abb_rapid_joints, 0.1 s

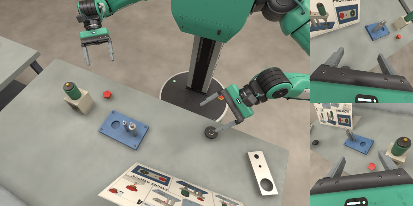R joints -3 60 17 135 -103 66 0, 491 -326 227, 65 49 -58, 59 -81 -3, 90. L joints 49 60 -47 129 -109 58 30, 534 169 197, 47 -59 -66, -59 -76 26, 92. Torso joints 605. Base. Camera 867 151 776, -44 -27 -85, -45 89 -5
T_ROB_R: MoveAbsJ [-2.8,59.8,17.2,134.7,-102.6,65.6,0.3], vmax, fine, tool0;
T_ROB_R: g_MoveTo 90.0;
T_ROB_L: MoveAbsJ [48.8,60.3,-47.1,129.4,-109.4,57.7,29.7], vmax, fine, tool0;
T_ROB_L: g_MoveTo 92.0;
Set_torso [605.0];
Set_base [0.0,0.0,0.0];

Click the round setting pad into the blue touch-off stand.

T_ROB_R: MoveAbsJ [12.1,60.8,-0.6,132.1,-107.8,66.0,5.3], vmax, fine, tool0;
T_ROB_L: MoveAbsJ [47.5,62.3,-47.5,130.1,-115.2,59.9,36.2], vmax, fine, tool0;
Set_base [0.0,-0.1,0.0];
